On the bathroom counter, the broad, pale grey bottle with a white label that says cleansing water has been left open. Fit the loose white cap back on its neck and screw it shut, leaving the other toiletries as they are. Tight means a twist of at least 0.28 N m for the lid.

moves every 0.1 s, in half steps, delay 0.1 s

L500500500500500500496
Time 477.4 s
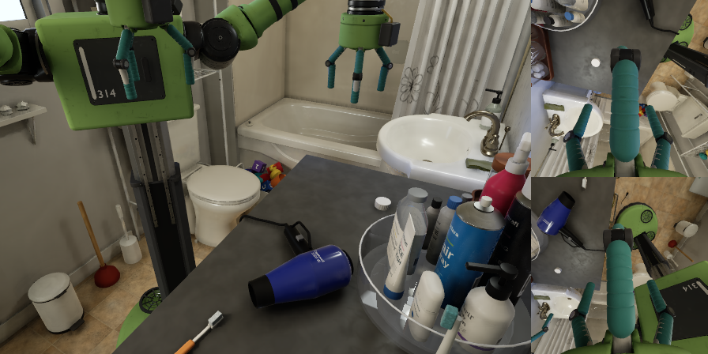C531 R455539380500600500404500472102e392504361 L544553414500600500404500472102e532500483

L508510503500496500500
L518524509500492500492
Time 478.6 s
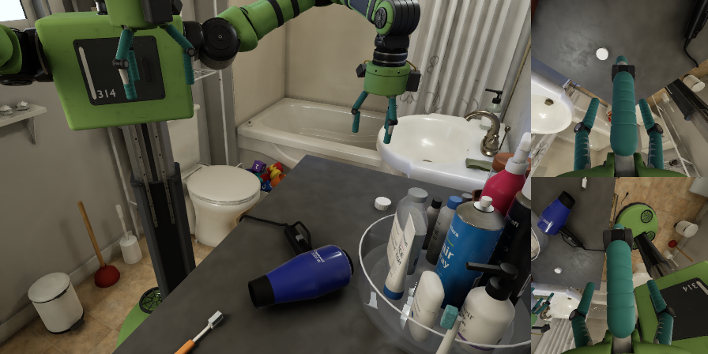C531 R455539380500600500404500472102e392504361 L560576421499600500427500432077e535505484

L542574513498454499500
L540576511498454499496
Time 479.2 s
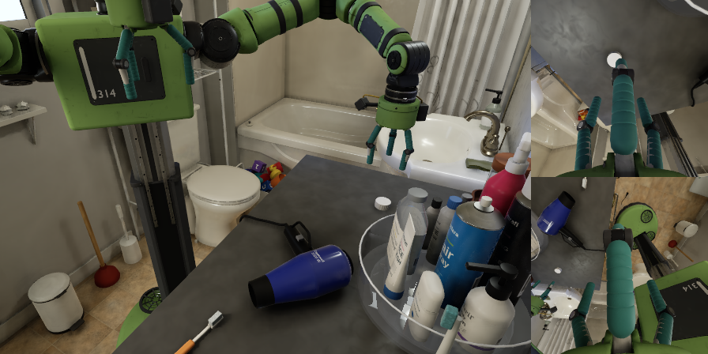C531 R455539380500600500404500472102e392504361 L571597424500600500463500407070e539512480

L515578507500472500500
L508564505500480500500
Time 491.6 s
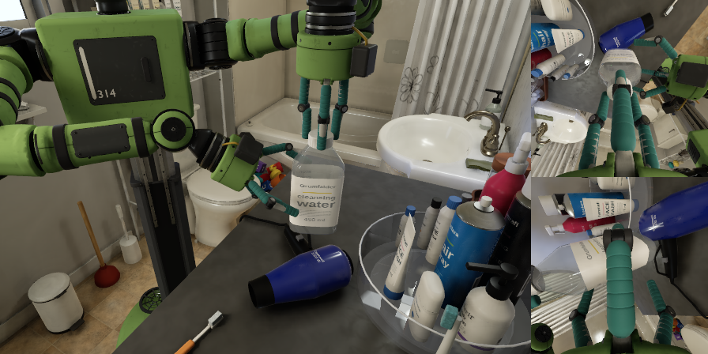C531 R513583370586551498455575451102e395553357 L521554367500600500409500458037e541520430

R560502498500502500460
R536500499500502500460
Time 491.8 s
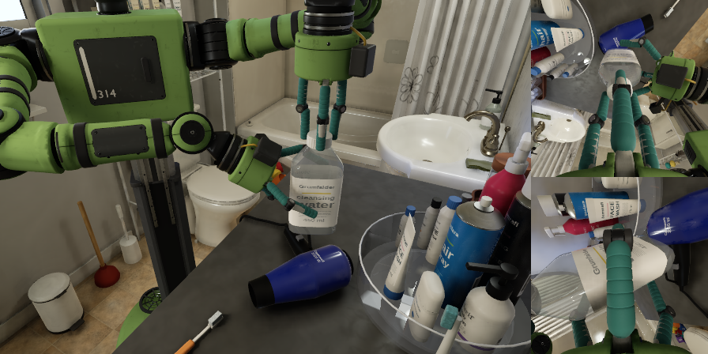C531 R521584369586550498455575451102e402553359 L521554367500600500410500456037e541520430

R517498499501502498460
R504498498501500498460
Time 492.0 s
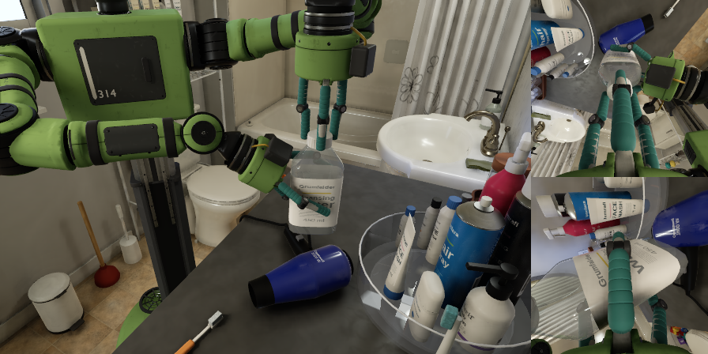C531 R525584369586551498455575451070e405552361 L521554367500600500410500456037e541520430

R500500500500500500460
R500500500500500500490
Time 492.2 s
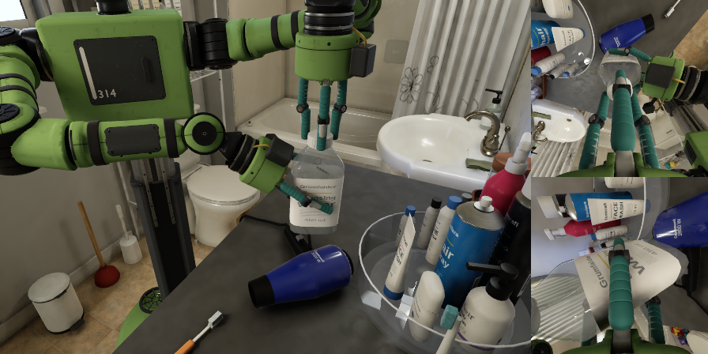C531 R525584369587550498455575452064e406552362 L521554367501600500410501456037e541520430

R500500500500500500490
R501500503500500500490
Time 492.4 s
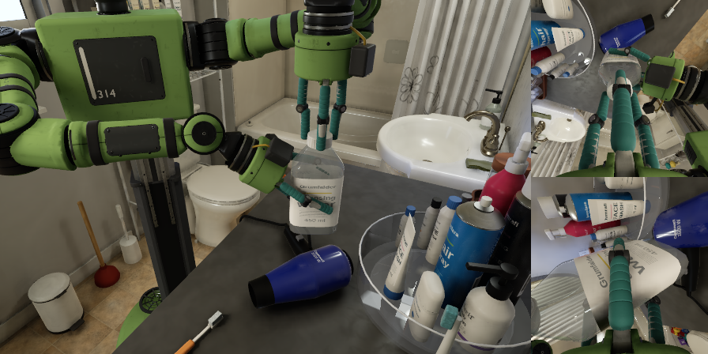C531 R525584369586550498455575452064e406552362 L521554367501600500410501456037e541520430

hold
hold
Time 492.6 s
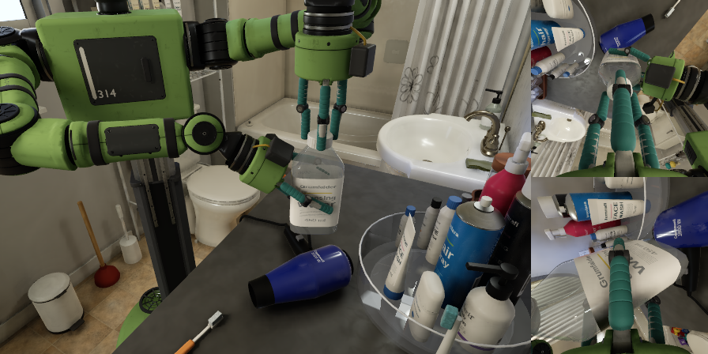C531 R525584369586550498455575452064e406552362 L521554367501600500410501456037e541520430

hold
hold
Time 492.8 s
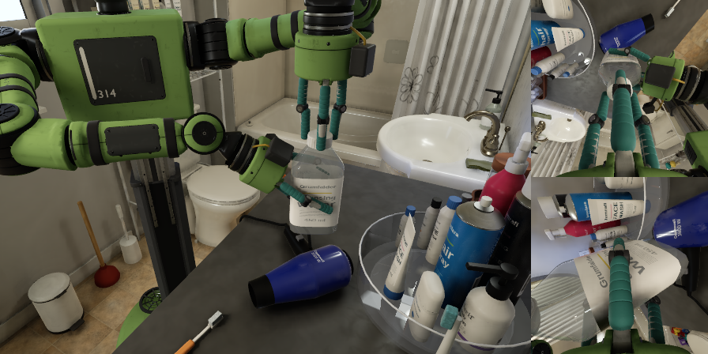C531 R525584369586550498455575452064e406552362 L521554367501600500410501456037e541520430

hold
L499496502501520503500
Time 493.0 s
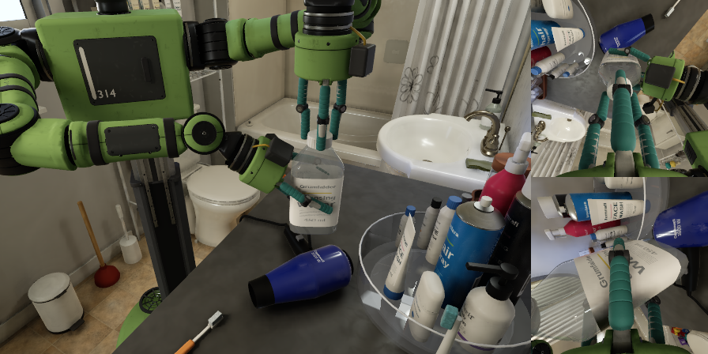C531 R525584369586550498455575452064e406552362 L521554367501600500410501456037e541520430

R500500500 L499496502501542503500
L500496500501566503500
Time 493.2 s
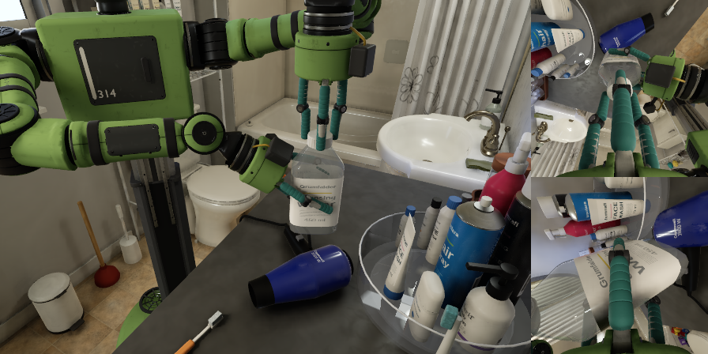C531 R525584369586550498455575452064e406552362 L521554367501600500408501461037e541520430

L500496500501580503500
L500496500501588503500e500490504
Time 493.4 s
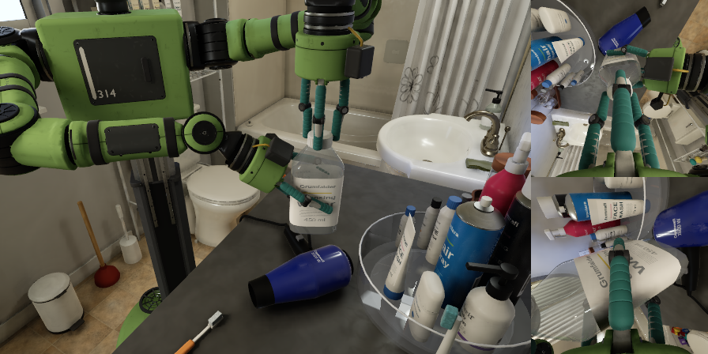C531 R525583369586550498455575452064e406552362 L521554367500600500402500480037e541520430

L499496502500588500500
L499496502500576500500
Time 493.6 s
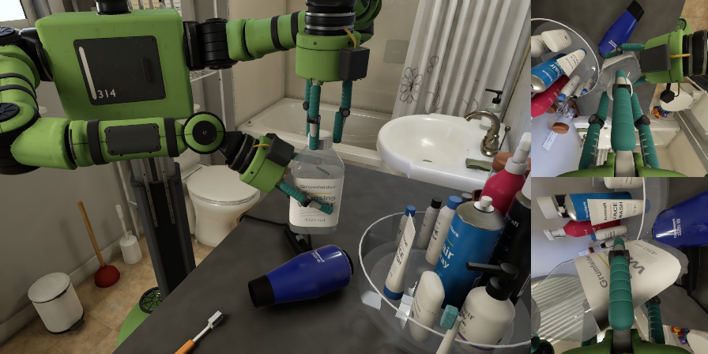C531 R525584369586551498455575452064e406552362 L521554367500600500400500505037e541520429

L499496502500562500500
L499496502502548501500
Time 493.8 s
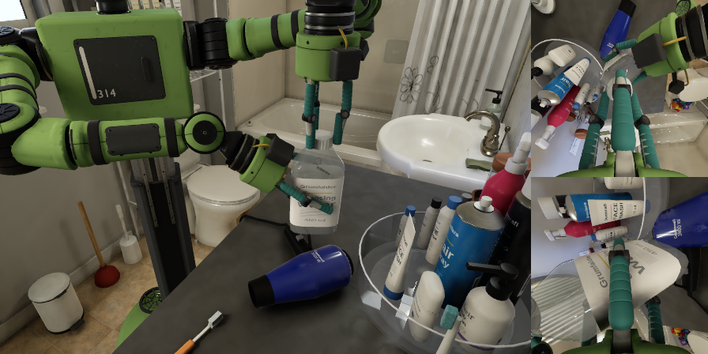C531 R525583369586550497454575452064e406552362 L521554367500600499404500527037e541519430

L502496501502534501500
L499496502502522501500
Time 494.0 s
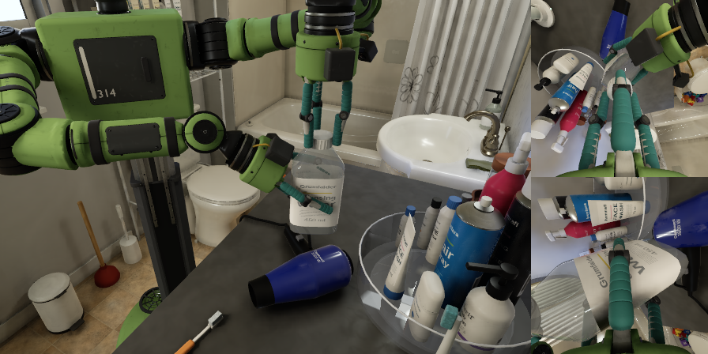C531 R525583369586550496454575453064e406552362 L521554367500600499408500539037e541520430

L499496502
hold
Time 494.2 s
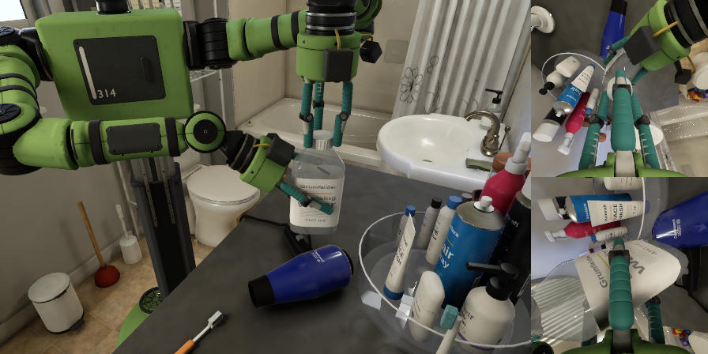C531 R525584369586551496454575453064e406552362 L521554367500600499410500543037e541520430

hold
R499500502498496499538 L499496502
